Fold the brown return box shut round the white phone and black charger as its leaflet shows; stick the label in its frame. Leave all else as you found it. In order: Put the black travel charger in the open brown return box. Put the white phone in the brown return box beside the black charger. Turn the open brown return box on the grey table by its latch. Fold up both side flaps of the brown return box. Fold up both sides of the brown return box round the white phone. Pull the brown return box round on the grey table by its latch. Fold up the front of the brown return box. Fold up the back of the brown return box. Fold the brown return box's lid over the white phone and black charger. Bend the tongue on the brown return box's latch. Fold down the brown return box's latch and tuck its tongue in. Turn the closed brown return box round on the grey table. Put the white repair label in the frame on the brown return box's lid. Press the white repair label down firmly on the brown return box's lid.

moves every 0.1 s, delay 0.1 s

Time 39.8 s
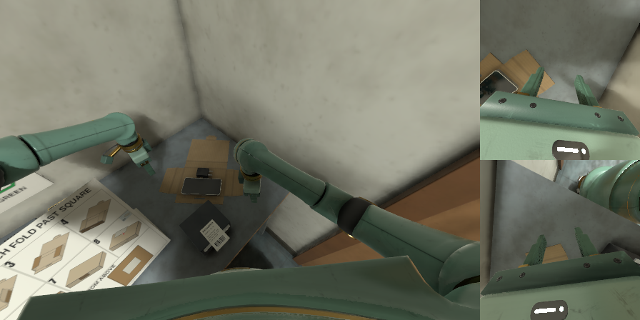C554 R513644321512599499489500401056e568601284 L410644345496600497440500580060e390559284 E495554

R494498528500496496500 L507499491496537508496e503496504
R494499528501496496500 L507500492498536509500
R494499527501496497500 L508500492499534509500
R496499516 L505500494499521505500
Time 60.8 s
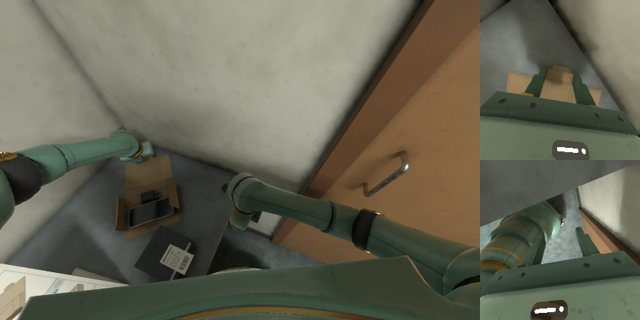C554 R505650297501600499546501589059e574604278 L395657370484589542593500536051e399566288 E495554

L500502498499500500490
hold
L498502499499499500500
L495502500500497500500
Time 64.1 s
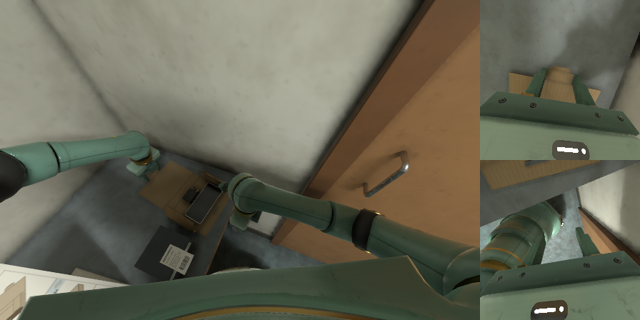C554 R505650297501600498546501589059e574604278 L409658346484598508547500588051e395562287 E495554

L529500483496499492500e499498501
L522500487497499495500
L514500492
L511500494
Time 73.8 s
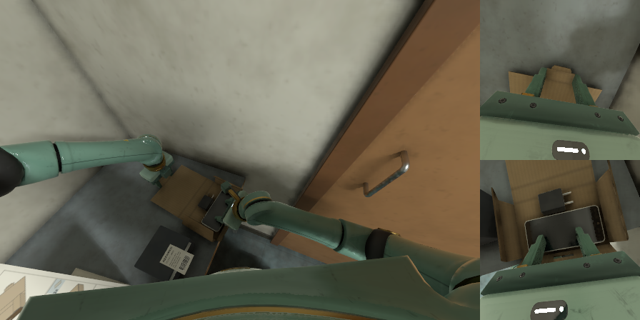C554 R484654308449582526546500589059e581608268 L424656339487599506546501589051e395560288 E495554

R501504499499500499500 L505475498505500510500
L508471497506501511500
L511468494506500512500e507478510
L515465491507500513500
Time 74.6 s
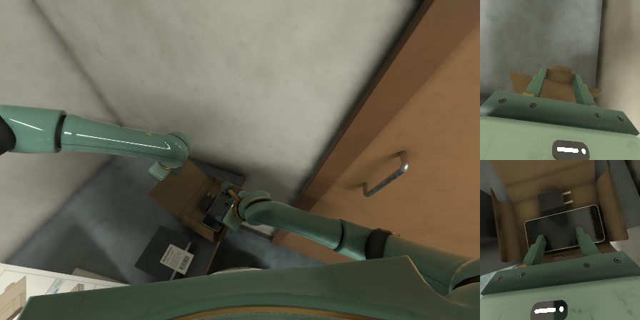C554 R485654308450583526546500589059e580608268 L434628333450583525546500589051e403544297 E495554

L532473483508500516500
L524481487505500512500
L511491495502501505500
hold
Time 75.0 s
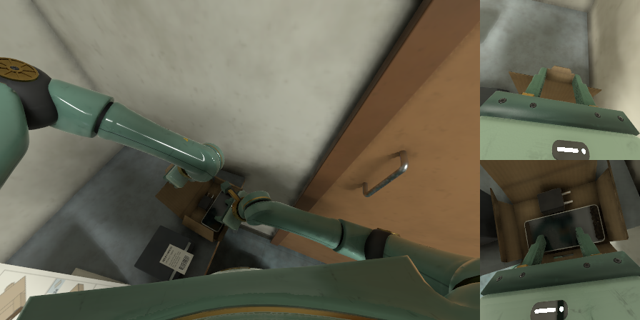C554 R484654308449582526546501589059e580608268 L445619327435569533545500589051e423536304 E495554

hold
hold
L501499499500501501514
L500499500500501501506
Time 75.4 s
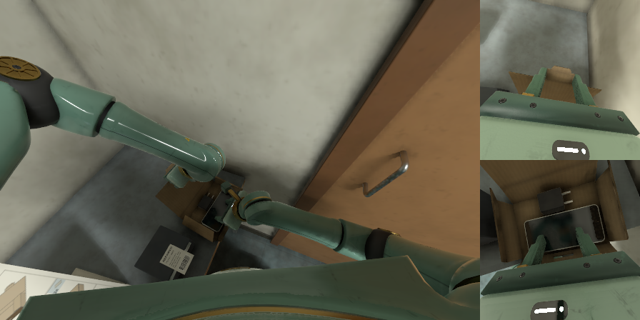C554 R484654308449582526546501589059e580608268 L445619327435569533545500589051e424536305 E495554

L500499500
L500500500
L500500500500500500519
hold
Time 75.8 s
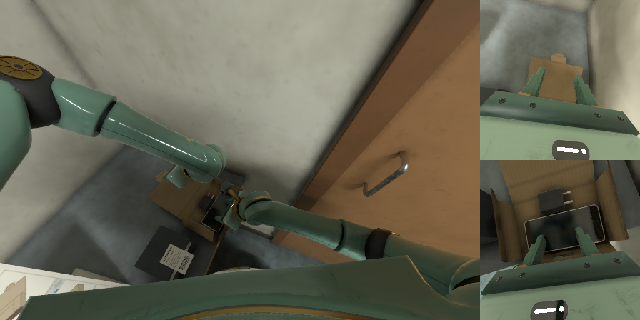C554 R485654308450582526546501589059e580608268 L445619327435568533546500589059e425536305 E495554

hold
hold
L497501502499500498500
L489504506496500492500
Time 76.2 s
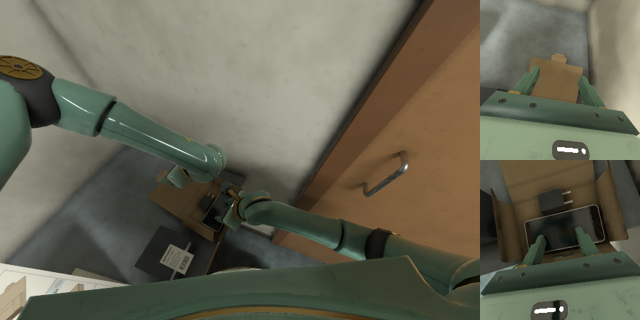C554 R485654308450582526546501589059e580608268 L445619327435568533546500589076e425536305 E495554

L481507510493500486500
L477508512492500484500
L477509512492500484500
L479510511492500484500
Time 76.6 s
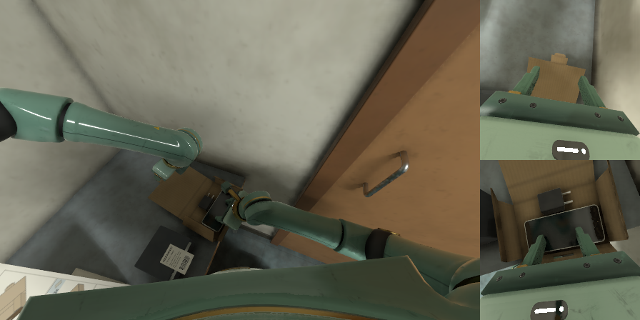C554 R485654308450582526546501589059e581608268 L437622332450583525546501589076e408538299 E495554

L481514511492501484500
L481519511492501484500
L482523511492500485500
L483525510492500484500
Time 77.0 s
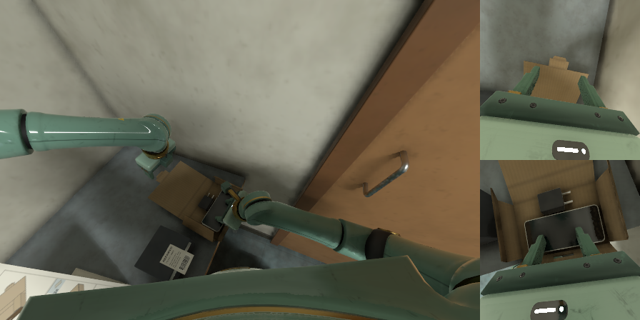C554 R485654308450582526546501589059e580608268 L429629337471595514546501589076e394544290 E495554

L484528508493500485500
L488535506495500489500
L493541505497500493500
L498545503498500496500
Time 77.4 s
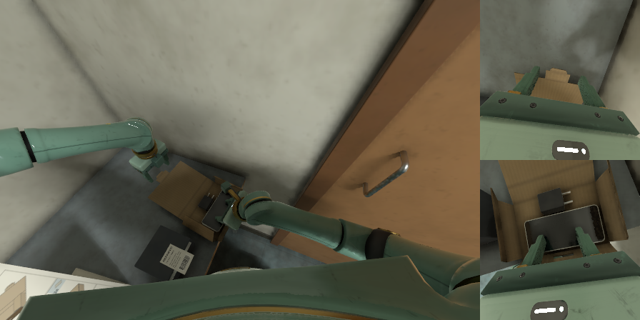C554 R485654308450583526546501589059e581608268 L422643340490599504546501589076e390553286 E495554

L502543500
L506526497
L509507495e503501502
L507494496e498493502
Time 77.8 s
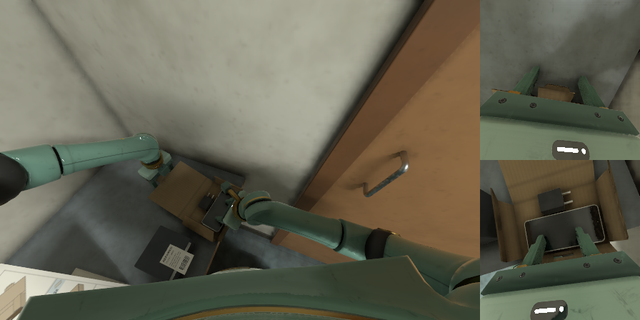C554 R485654308450582526546501589059e580608268 L423657340492600503546501589076e395563286 E495554

L505486497
L506477496
L510470494
L514467492
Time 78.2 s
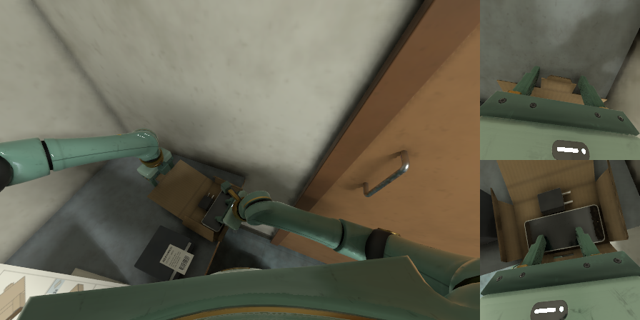C554 R485654308450582526546501589059e580608268 L426649338492600504546500589076e393558286 E495554

L518467490
L523469488
L526471486
L532472483
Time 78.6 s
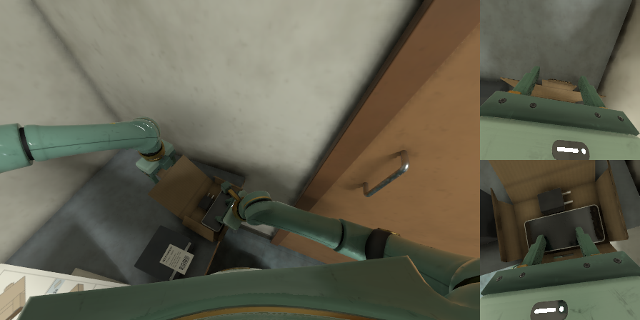C554 R485654308450582526546501589059e580608268 L434635334492600504546500589076e390551287 E495554

L535476482e511484511
L537482481e513486512
L538488479e518491514
L540493478
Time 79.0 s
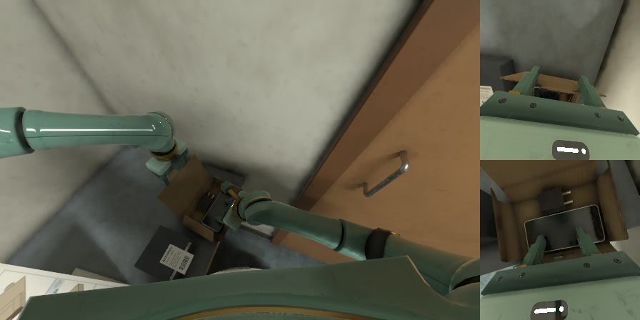C554 R485654308450582526546501589059e580608268 L447626327492600504546500589076e394544290 E495554

L537499479499500499490
L531504483498500498500
L525507486497501497460
L520509489496500496460
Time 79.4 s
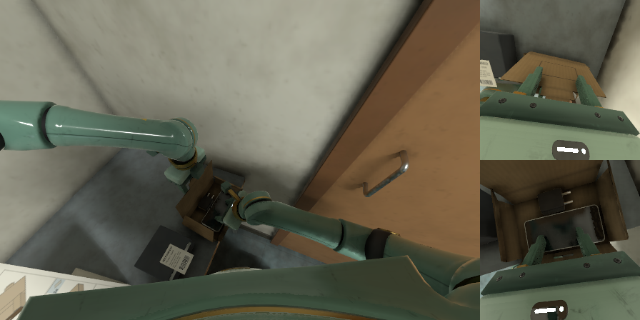C554 R485654308449582526546501589059e580608268 L464625318494600503546500589052e402543296 E495554

L515505492497500496483
L509503495
hold
hold
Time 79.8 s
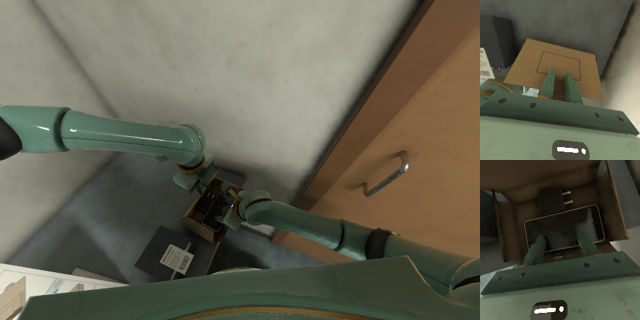C554 R485654308450582526546501589059e580608268 L469627315498600500546501589020e405546297 E495554

L500500500500500499480
hold
hold
hold
L495500503
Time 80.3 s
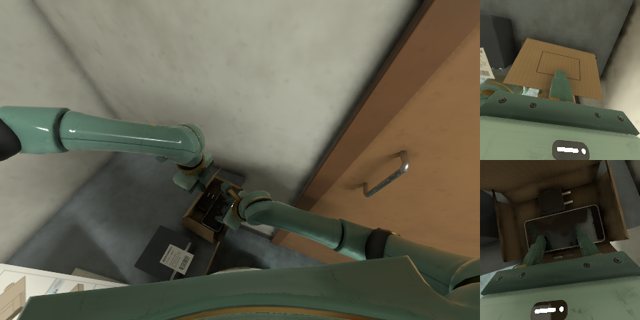C554 R485654308450582526546501589059e580608268 L469627315499600500546500589000e405546297 E495554

L479499512
L469499518
L479500512
L494500504
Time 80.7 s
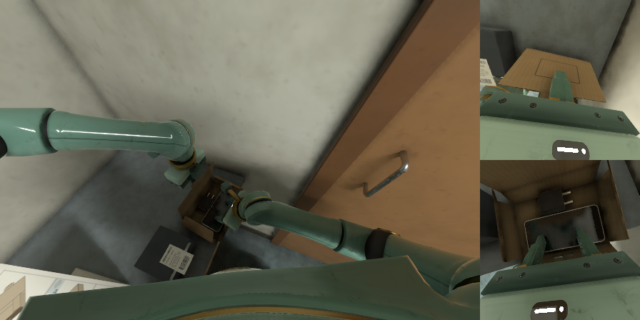C554 R485654308450582526546501589059e580608268 L461626320499600500546500589000e399546294 E495554

hold
hold
R505493497499500498500 L499500500500485500500
R511483494498500496500 L499500499500471500500
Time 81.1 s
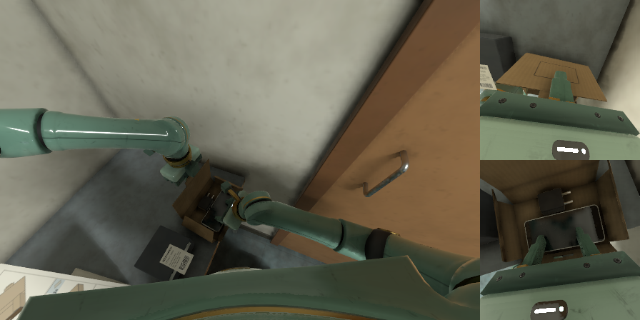C554 R484654308449582526546501589059e580608268 L460626321499600500546500589000e398546293 E495554

R513480493497500495500 L500500499500466500500
R516485492496500493500 L500500499500465500500
R518491490495500491500 L499500499500465500500
R520495488495499489504e502499502 L499500499499466500500
